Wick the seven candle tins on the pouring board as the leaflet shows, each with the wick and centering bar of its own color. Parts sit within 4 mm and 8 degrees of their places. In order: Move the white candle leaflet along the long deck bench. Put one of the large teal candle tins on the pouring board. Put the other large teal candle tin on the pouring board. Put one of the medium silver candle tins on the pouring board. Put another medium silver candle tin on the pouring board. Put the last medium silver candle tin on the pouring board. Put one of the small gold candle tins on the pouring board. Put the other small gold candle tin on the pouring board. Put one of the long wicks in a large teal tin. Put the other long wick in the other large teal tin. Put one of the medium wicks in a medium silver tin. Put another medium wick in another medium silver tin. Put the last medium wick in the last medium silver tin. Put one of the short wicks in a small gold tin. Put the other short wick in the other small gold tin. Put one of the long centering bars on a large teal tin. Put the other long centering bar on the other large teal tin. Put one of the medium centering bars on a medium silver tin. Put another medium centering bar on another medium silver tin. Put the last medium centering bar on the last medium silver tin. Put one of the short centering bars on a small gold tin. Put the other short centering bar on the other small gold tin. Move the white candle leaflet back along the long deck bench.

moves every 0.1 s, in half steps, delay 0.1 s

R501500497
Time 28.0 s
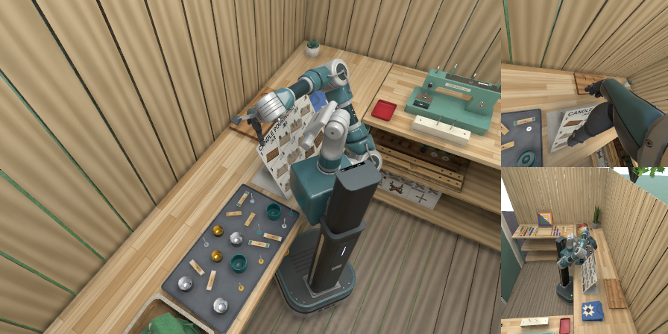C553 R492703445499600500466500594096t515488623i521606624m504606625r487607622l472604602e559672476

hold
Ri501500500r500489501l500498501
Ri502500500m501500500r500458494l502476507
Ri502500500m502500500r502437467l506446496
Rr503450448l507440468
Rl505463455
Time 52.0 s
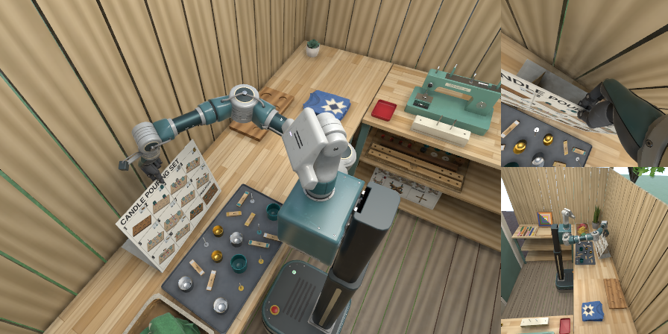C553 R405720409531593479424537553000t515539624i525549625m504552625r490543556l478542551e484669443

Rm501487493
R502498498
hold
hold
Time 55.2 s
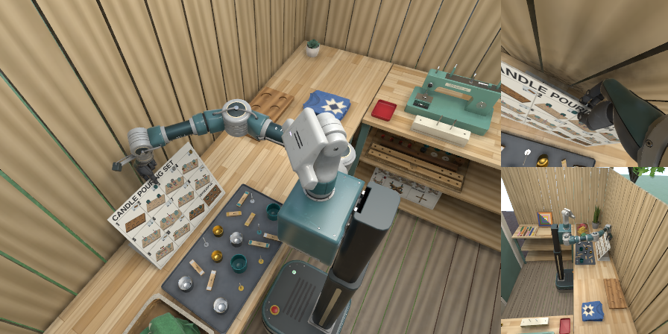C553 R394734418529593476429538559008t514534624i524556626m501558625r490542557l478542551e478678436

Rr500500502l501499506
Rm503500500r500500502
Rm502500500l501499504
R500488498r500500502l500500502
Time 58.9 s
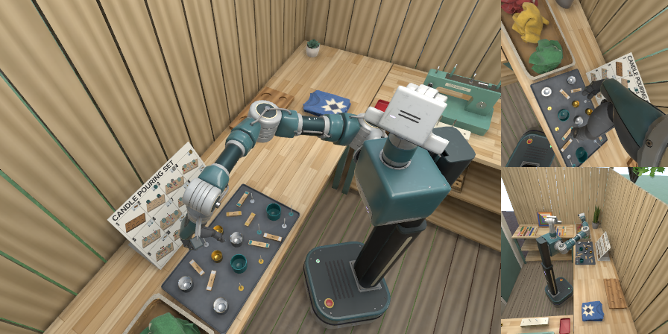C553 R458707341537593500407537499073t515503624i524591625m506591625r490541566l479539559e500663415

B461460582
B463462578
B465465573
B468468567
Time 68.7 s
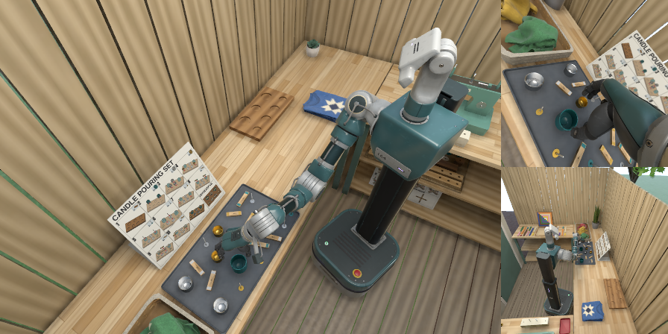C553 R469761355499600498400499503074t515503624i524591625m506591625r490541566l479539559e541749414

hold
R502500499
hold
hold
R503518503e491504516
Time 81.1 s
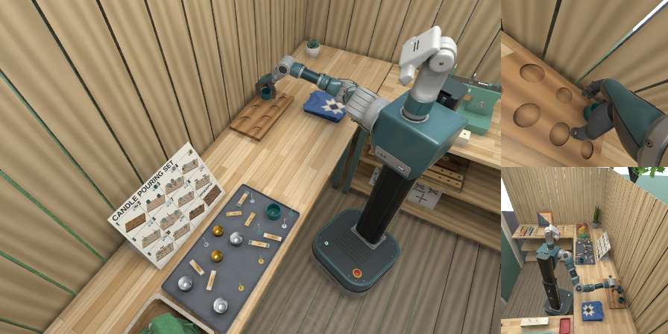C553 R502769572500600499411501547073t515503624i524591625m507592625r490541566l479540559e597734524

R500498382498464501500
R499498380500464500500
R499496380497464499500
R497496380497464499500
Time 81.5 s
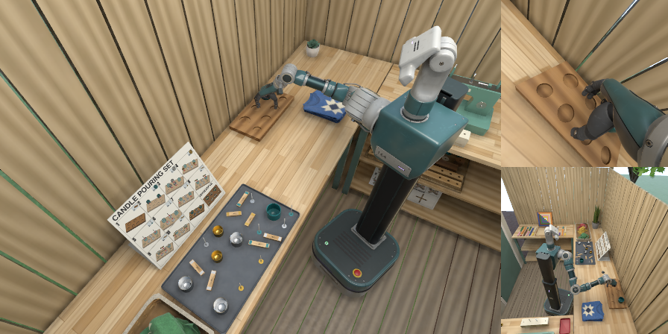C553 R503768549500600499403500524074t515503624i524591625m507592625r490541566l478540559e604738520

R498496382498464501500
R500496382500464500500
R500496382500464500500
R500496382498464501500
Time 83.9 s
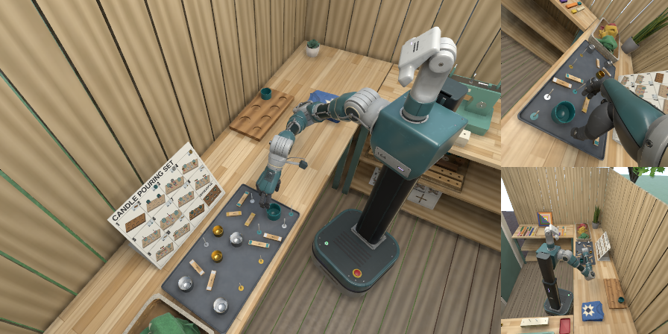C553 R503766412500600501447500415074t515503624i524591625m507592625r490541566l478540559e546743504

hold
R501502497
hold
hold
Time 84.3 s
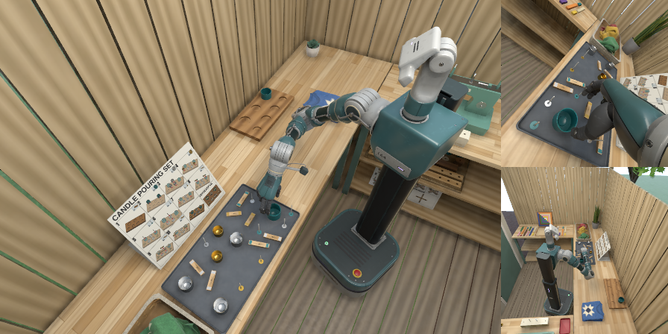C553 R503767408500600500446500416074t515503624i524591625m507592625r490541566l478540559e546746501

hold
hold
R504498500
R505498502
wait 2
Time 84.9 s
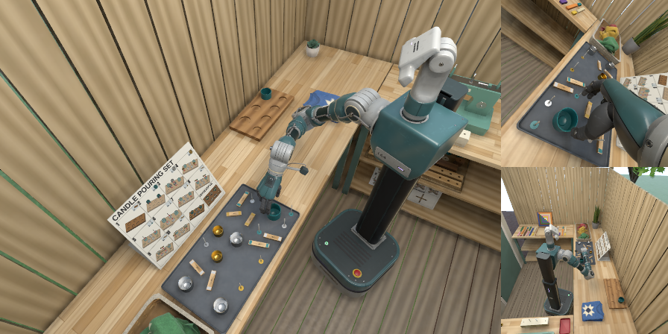C553 R503767409500600500446500416074t515503624i524591625m507592625r490541566l478540559e546746501

hold
R507516506
R511532511
R512552513
R507560508500500500500
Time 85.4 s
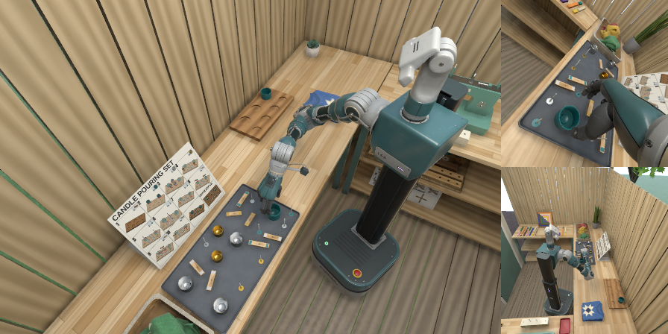C553 R504771410500600500447500415074t515503624i524591625m507592625r490541566l478540559e548746503

R506556504
R504544500
R504530500
R502522499
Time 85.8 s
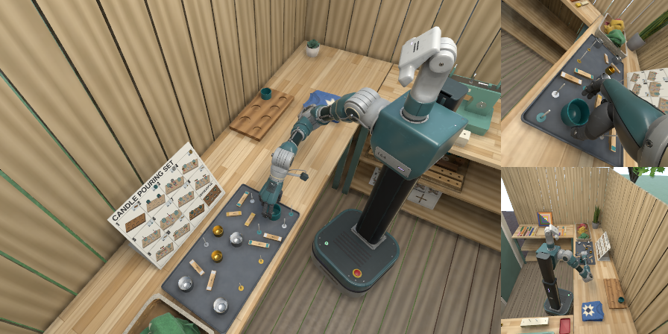C553 R505781411500600500447500415074t515503624i524591625m507592625r490541566l478540559e553748504

R503512501
hold
hold
hold
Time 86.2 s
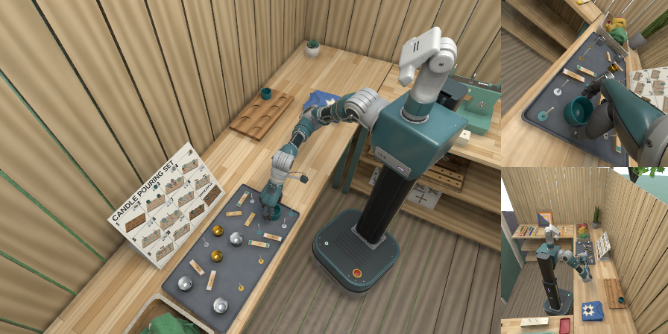C553 R505785411500600500447500415074t515503624i524591625m507592625r490541566l478540559e555748504

Rt500506500i500495500m500495500
hold
Ri500495500m500495500
Rt500505500i500495500m500495500
Rt500505500i500495500m500495500
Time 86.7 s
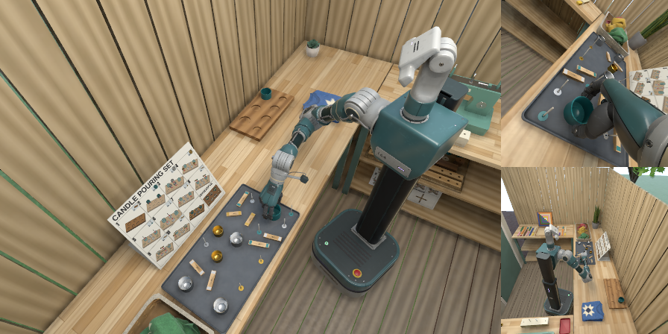C553 R505785411500600500447500415063t515508624i524586625m507587625r490541566l478540559e555748504

Rt500505500i500495500m500495500
Rt500499500i500499500m500495500
Rt500501500m500499500
Rt501507500i499497500m500498499r500500499l501500499
Rt501511500i499496500m500498499r500500497l501500497
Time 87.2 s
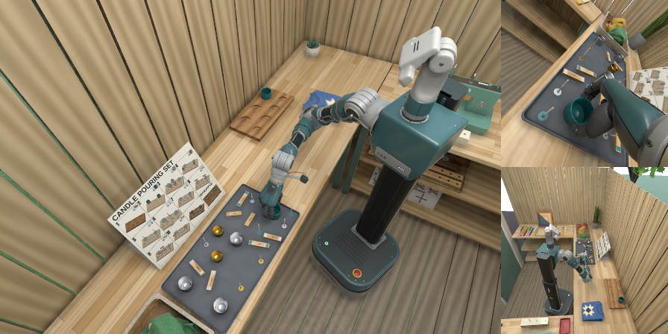C553 R505785411500600500447500415057t515510624i524582625m507581626r490541566l478540559e555748504

R502492499m500497499
R502476499t500509499i500495499m500495499r500500497l501500497
R502458499r500500497
R502446499l500500498
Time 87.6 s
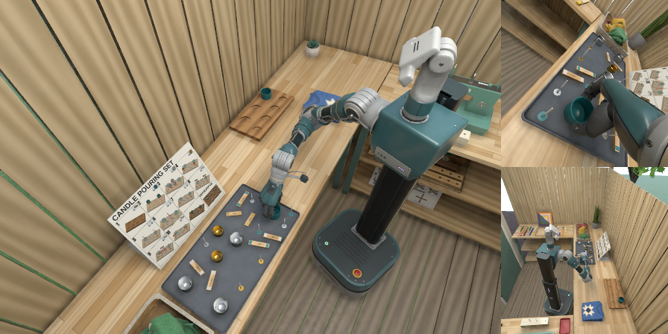C553 R505783411500600500447500415055t515512625i524582625m507582625r490540563l479540556e554748504

R502454499i499495500r500500497l500500498
hold
R504494499r500501497l500501498
hold
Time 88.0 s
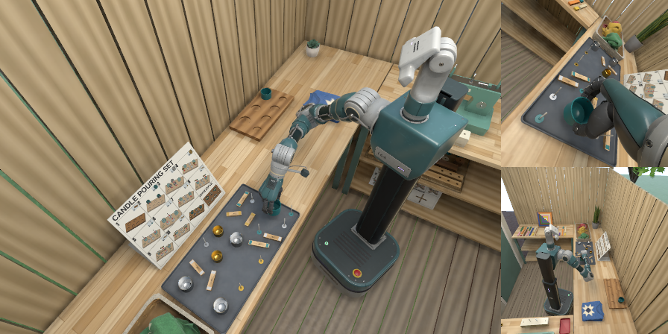C553 R505775411500600500447500415055t515512624i524581625m507582625r490540560l479540554e551746505

hold
R496498523r499501498l500501499
R490498549500504500500
R484498579501514502500e546472555
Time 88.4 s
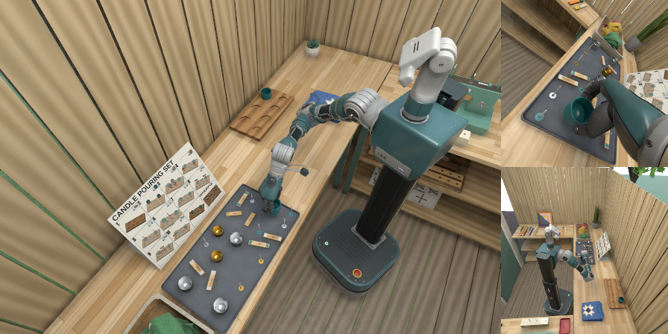C553 R504775414500600500447500415055t515512624i524581625m507582625r490542557l478541552e551745506

R481498598499522503500e567478555
R480496605499530503500
R481498602500536504500
R480498596500540504500
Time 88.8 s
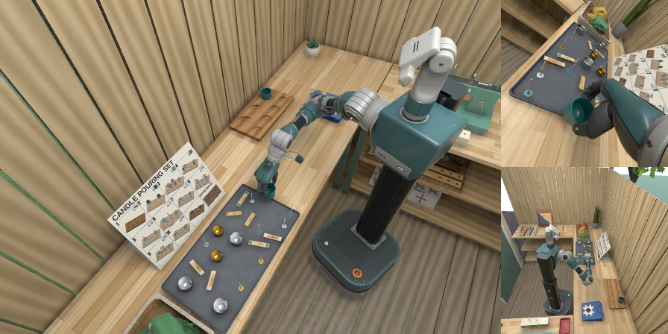C553 R500774433499600499433498425055t515512624i524581625m507582625r490542556l478541551e563740516

R480498596500540504500
R478498597500540504500
R480498596500540504500
R480498594500540504500
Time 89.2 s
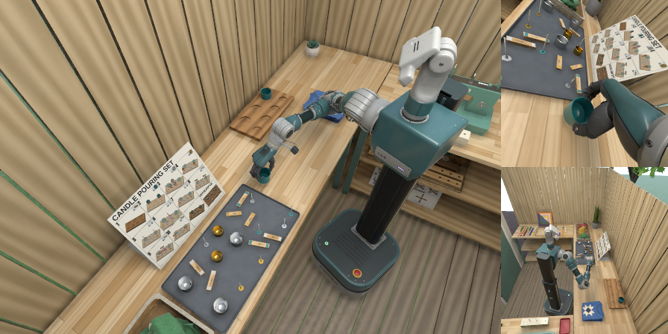C553 R496774453495600498416495446055t515512624i524581625m507582625r490542556l478541551e579741520

R480498594501540504500
R480498594501540504500
R480498594500540504500
R481500594500540504500
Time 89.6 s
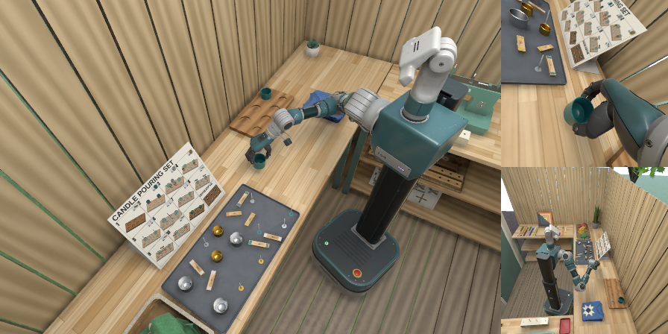C553 R491773472492600499404492472055t515512624i524581625m507582625r490542556l478541551e589742519

R481500594500540504500
R480498594500538504500
R480498594500538504500
R480498594500540504500
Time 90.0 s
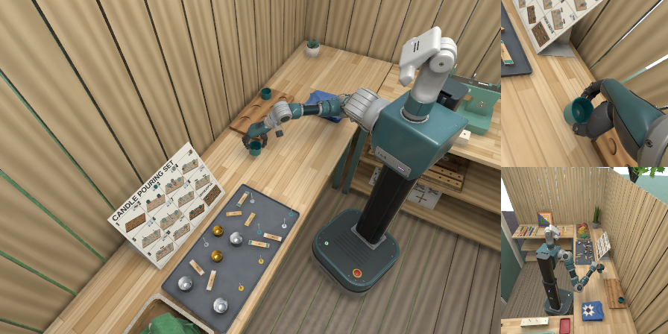C553 R487773492489599500401489499055t515512624i524581625m507582625r490542556l478541551e594745516

R481498592500540504500
R481498592500540504500
R479498592500538504500
R478496595500538504500
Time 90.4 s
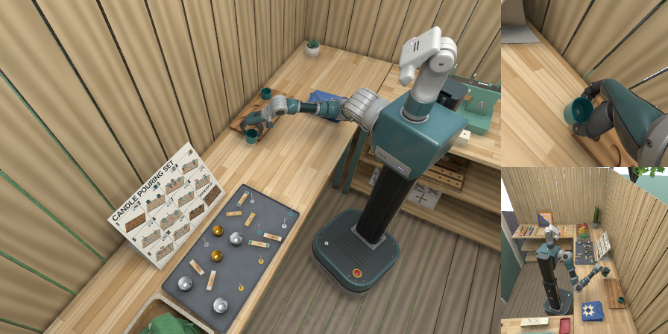C553 R483772511486599503405486526055t515512624i524581625m507582625r490542556l478541551e594748514

R478496597500538504500
R478498601501534502500
R477498604501526502500e465486514
R477500600501514502500
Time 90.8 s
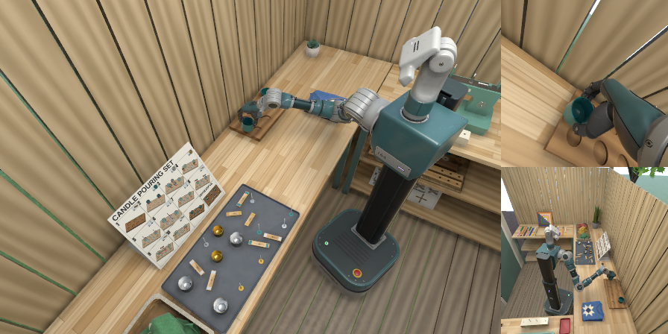C553 R478772532485599505414485549055t515512624i524581625m507582625r490542556l478541551e589749512

R481504587501506502500
R488510561
R493514535i500496500m499496500r500501499l500500499
R496510512
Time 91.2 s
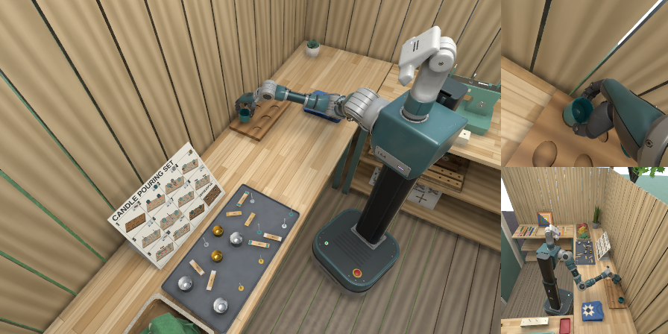C553 R474773548485599505417484553055t515512624i524581625m507582625r490542556l478541551e583745516

hold
R501498497
hold
hold
R504510499506500504500
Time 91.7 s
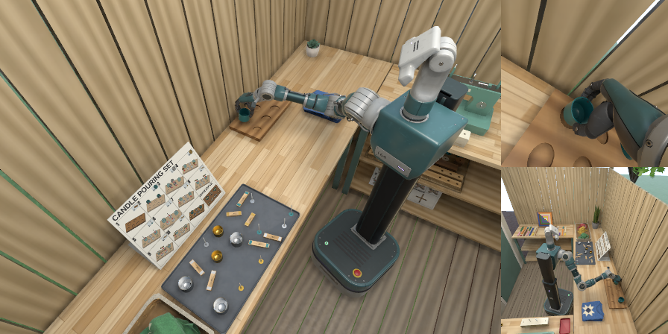C553 R474774549484599506417484553055t515512624i524582625m506582625r490543556l478541551e583745516

R505518496507498508500
R505520496
R501514497
R501512497499500498500
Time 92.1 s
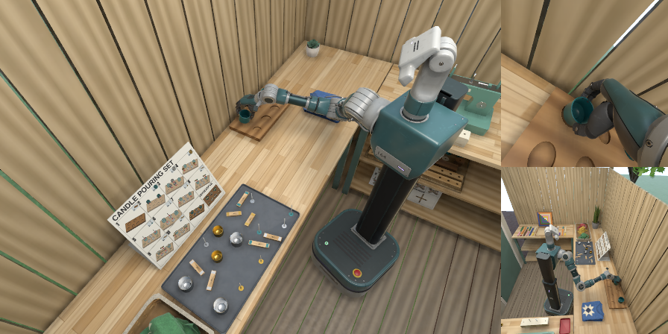C553 R474777549481598509417479551055t515512624i524582625m506582625r490543556l478541551e585747514

R502508495499500496500
R499502498494500490500
R494502502489500483500
R490506506487500477500
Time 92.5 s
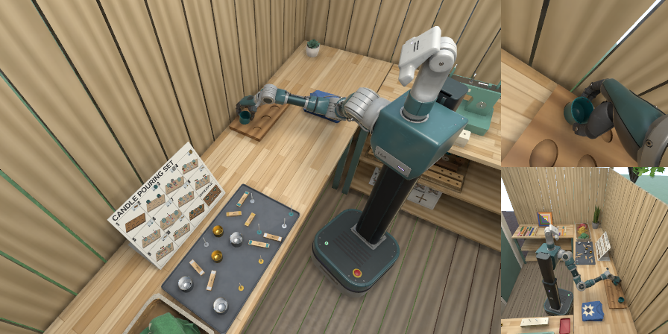C553 R474779549486599506416485552055t515512624i524582625m506582626r490543556l478541551e584747515

R487508505487500477500
R493504503491500484500
hold
hold
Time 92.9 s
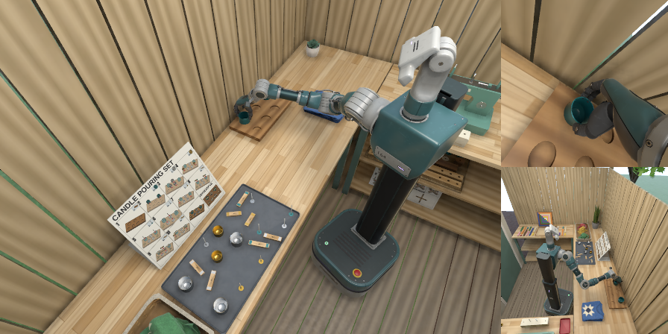C553 R473780550499600498415500553055t515512624i524582625m506582625r490543556l478541551e576741519

hold
Rt500504500i500497500m500498500
Rt500499500i499500500m500499500
Ri500501500m500501500
Rt500499500i500502500m500502500
Rt500498500i500503500m500503500
Rt500497500i500503500m500503500
R499498498t500493500i500506500m500506500r500500503l500499503
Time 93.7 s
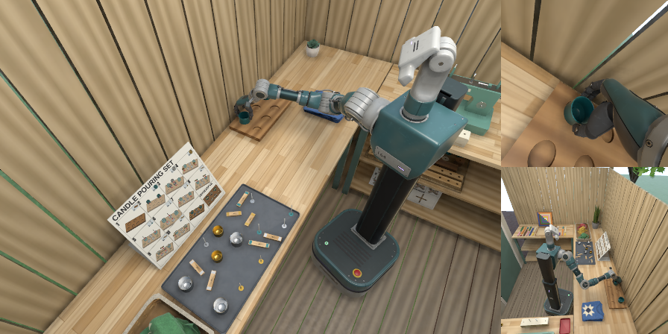C553 R473781550499600498415500553059t515510624i524584625m506584626r490543556l478541551e576741519

Rt500495500r500499504
Rr500498507l501498506
Rl501499503
R501486493r500500504
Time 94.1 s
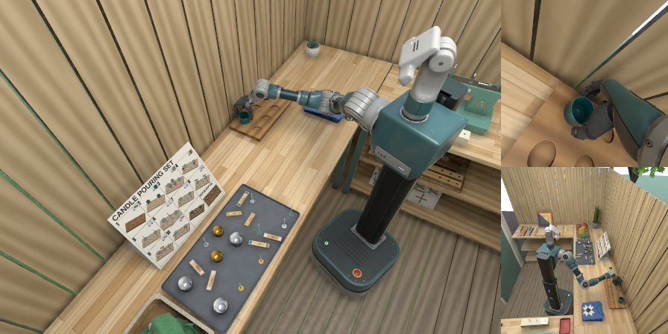C553 R473781550499600498415500553070t514504624i524590625m506589626r490541560l478540554e576741519

R500466485r500500502l500500502
R500450461t501502500i500499500m501499500r500499503l501500504
R497448428t501507500i499497500m500497499r500499501l501500502
R496460398500498500500t500503500i500498500m500498500r500500501l501500502e495502498
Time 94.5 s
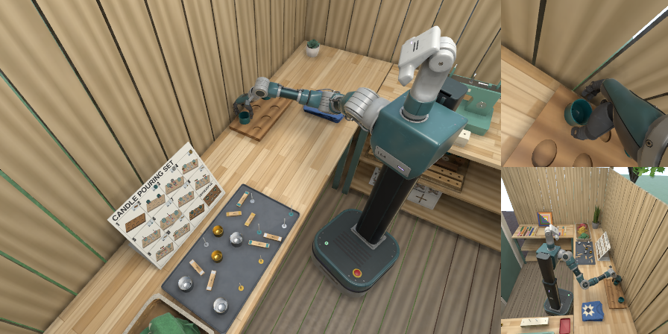C553 R473775547499600498415500553070t515504624i524590625m506590626r490540565l478539558e576741519

R494474384499496498500t500503500i500498500m500498500
R496486381499492498500t500498500
R494492382500490500500
R496496381500490500500
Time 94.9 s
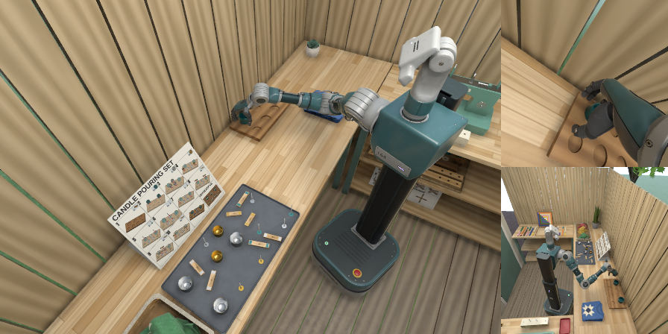C553 R472769525499600499414500550064t515508624i524587625m506587625r490540566l479539560e575742518

R496494381500490500500
R496494381499490498500e468504489
R496494381499490498500e461502488
R496494381500490500500e457504485
